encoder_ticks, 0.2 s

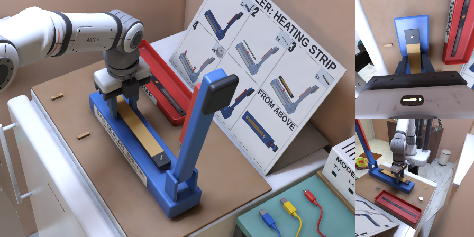R joints -14 30 93 0 57 112, 606 135 85, 0 0 -100, 99 -15 0, 39. Torso joints 430. Base. Camera 73 -575 1077, 46 46 -76, 75 -66 6
1890,2387,3110,2048,2695,3328,39,430,0,0,2048

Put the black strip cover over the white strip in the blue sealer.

1890,2387,3110,2047,2694,3329,44,430,0,0,2048
